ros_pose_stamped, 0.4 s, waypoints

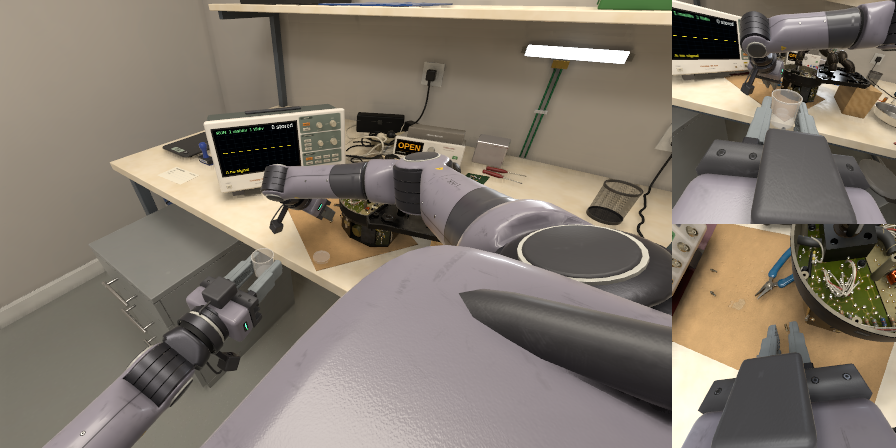R 496 -577 43, -5 -68 -73, -100 9 -1, 17. L 416 -296 126, 15 -99 0, -99 -15 -2, 35. Camera 108 -71 493, 46 -65 -61, -82 -58 0
right_pose: {position: {x: 0.4959, y: -0.5767, z: 0.0427}, orientation: {x: 0.628, y: -0.686, z: 0.251, w: 0.270}}
right_gripper: {position: 0.0169}
left_pose: {position: {x: 0.4161, y: -0.2959, z: 0.1260}, orientation: {x: 0.532, y: -0.465, z: 0.541, w: 0.456}}
left_gripper: {position: 0.0347}

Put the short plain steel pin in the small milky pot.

right_pose: {position: {x: 0.4931, y: -0.5933, z: 0.0227}, orientation: {x: 0.618, y: -0.694, z: 0.247, w: 0.273}}
left_pose: {position: {x: 0.4161, y: -0.2959, z: 0.1261}, orientation: {x: 0.531, y: -0.465, z: 0.541, w: 0.457}}
left_gripper: {position: 0.0244}
